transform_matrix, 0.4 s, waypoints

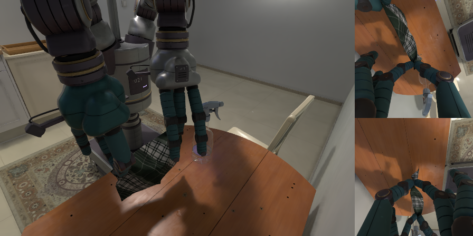R 766 -545 987, 6 10 -99, -99 12 -5, 0, tips 0 -15 233, 37 124 232, 0 12 236, -37 124 232. L 775 -348 1002, 10 -7 -99, -86 49 -12, 0, tips 0 16 232, 37 -124 232, 0 -12 236, -37 -124 232. Camera 1115 -720 1354, -56 64 -53, 74 67 2
right matrix: -0.110 -0.992 0.061 0.766 -0.988 0.116 0.101 -0.545 -0.107 -0.049 -0.993 0.987; gripper: 0.000; thumb: 0.000 -0.015 0.233; index: 0.037 0.124 0.232; middle: 0.000 0.012 0.236; ring: -0.037 0.124 0.232
left matrix: -0.494 -0.864 0.098 0.775 -0.869 0.489 -0.070 -0.348 0.012 -0.119 -0.993 1.002; gripper: 0.000; thumb: 0.000 0.016 0.232; index: 0.037 -0.124 0.232; middle: 0.000 -0.012 0.236; ring: -0.037 -0.124 0.232

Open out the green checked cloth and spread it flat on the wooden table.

right matrix: 0.024 -1.000 -0.011 0.786 -1.000 -0.024 0.001 -0.555 -0.001 0.011 -1.000 0.988; thumb: 0.000 0.017 0.217; middle: 0.000 -0.034 0.209
left matrix: -0.682 -0.718 0.135 0.795 -0.730 0.677 -0.088 -0.346 -0.028 -0.158 -0.987 0.977; thumb: 0.000 0.002 0.226; middle: 0.000 0.009 0.226; ring: -0.037 -0.125 0.232
